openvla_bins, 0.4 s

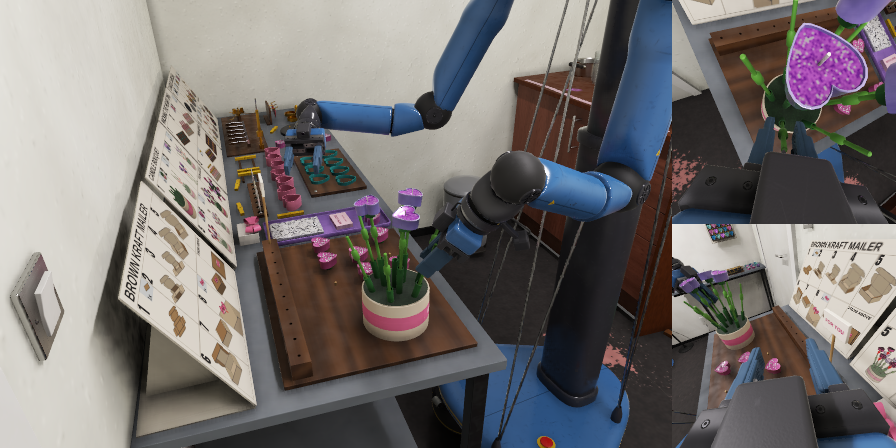R -80 -133 1182, -6 72 -70, -99 2 10, 57. L 159 66 871, -45 59 67, 33 -58 74, 26. Base. Camera 660, -6 -88 -48

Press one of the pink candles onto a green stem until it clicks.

128 128 128 128 128 128 154 136 117 116 128 128 128 70 128 128 128
